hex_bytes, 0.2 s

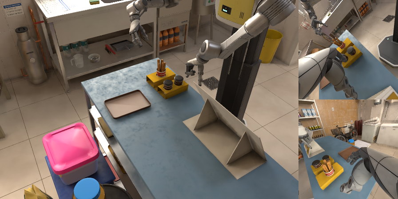R -38 843 1539, 53 79 -31, -49 0 -87, 76, tips 11 4 134, 26 97 136, 7 97 135, -11 44 71. L 243 869 1167, -3 97 -22, 50 -18 -85, 73, tips 9 10 133, 16 -111 135, 7 -47 80, -11 -44 71. Base. Camera 1055, 0 66 75, 100 0 0

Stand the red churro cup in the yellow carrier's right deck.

done
